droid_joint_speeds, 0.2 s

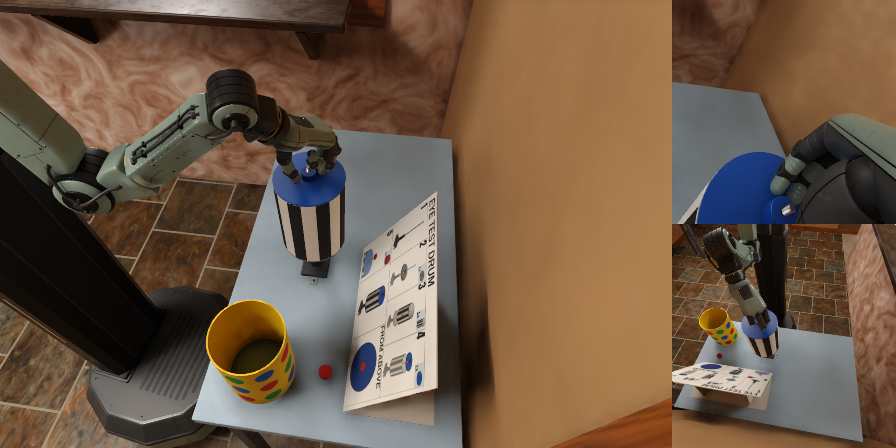R joints -14 11 116 21 -96 -28, 540 207 1111, 0 0 -100, 64 77 0, 34, tips 19 28 148, 30 81 149, 8 83 150, -14 51 69. Torso joints 842. Camera 760 -339 1715, -17 57 -80, 96 27 -1

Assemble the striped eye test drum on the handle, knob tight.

[0.00, 0.00, 0.00, 0.00, 0.00, 0.00, 0.47, 0.005, -0.048, 0.001, 0.000, 0.060, -0.006, 0.000, 0.026, 0.000, 0.000, 0.001, 0.015, 0.000]
